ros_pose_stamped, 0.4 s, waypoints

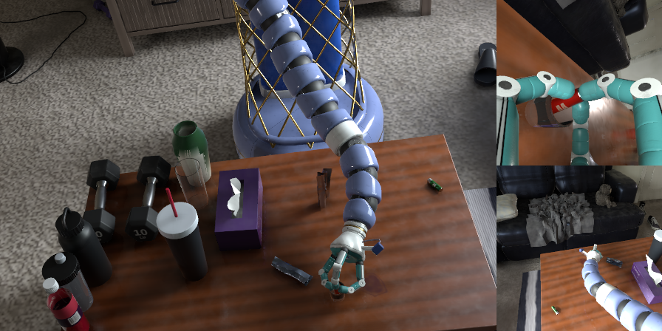R 991 11 55, 88 -42 -24, -26 -83 48, 8, tips 0 -14 131, 7 5 131, -11 8 131. Camera 1875 -19 1404, -70 -9 -71, 2 99 -15
pose: {position: {x: 0.9910, y: 0.0107, z: 0.0545}, orientation: {x: 0.788, y: 0.030, z: 0.544, w: 0.286}}
gripper: {position: 0.0080}
thumb: {thumb_x: 0.0000, thumb_y: -0.0138, thumb_z: 0.1310}
index: {index_x: 0.0073, index_y: 0.0046, index_z: 0.1313}
middle: {middle_x: -0.0108, middle_y: 0.0081, middle_z: 0.1311}

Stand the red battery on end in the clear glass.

pose: {position: {x: 0.9905, y: 0.0105, z: 0.0560}, orientation: {x: 0.788, y: 0.031, z: 0.545, w: 0.285}}
gripper: {position: 0.0000}
thumb: {thumb_x: 0.0000, thumb_y: -0.0083, thumb_z: 0.1275}
index: {index_x: 0.0016, index_y: 0.0020, index_z: 0.1279}
middle: {middle_x: -0.0048, middle_y: -0.0009, middle_z: 0.1251}
